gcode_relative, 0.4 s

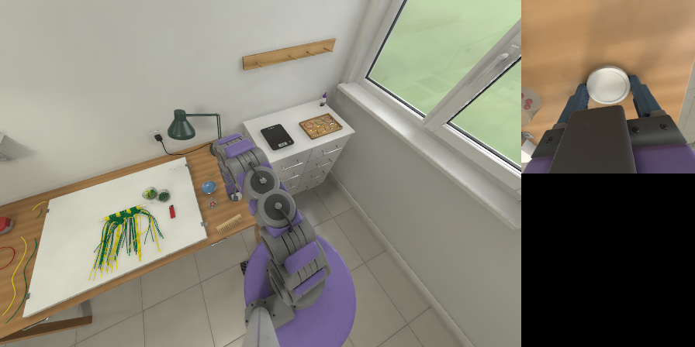R 534 67 15, 0 -1 -100, 0 -100 1, 69. Camera 40 115 981, 51 -21 -84, -38 -92 0

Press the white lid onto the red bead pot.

G91 G1 X3.7 Y15.5 Z50.9 A0.0 B0.0 C0.0 S59.4
